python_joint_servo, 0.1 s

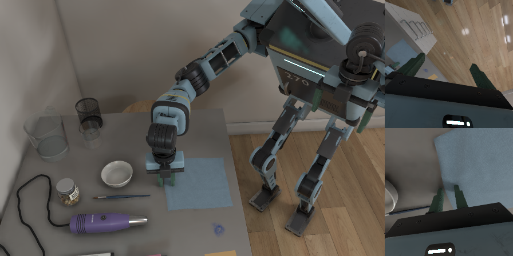R joints 106 13 -59 50 60 -98 -15, 678 -167 13, 0 0 -100, -71 70 0, 26. L joints 153 43 -79 111 122 -109 76, 405 188 319, 0 0 -100, 0 100 0, 110. Torso joints 295. Camera 1143 350 917, -54 -48 -69, -66 75 0
right.servo_j([1.855, 0.222, -1.031, 0.875, 1.039, -1.711, -0.262])
right.gripper.move(0.026)
left.servo_j([2.672, 0.755, -1.387, 1.942, 2.134, -1.901, 1.320])
left.gripper.move(0.110)
torso.move(0.295)

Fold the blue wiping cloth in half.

right.servo_j([1.851, 0.221, -1.031, 0.871, 1.036, -1.706, -0.255])
right.gripper.move(0.021)
left.servo_j([2.671, 0.754, -1.388, 1.941, 2.134, -1.901, 1.319])
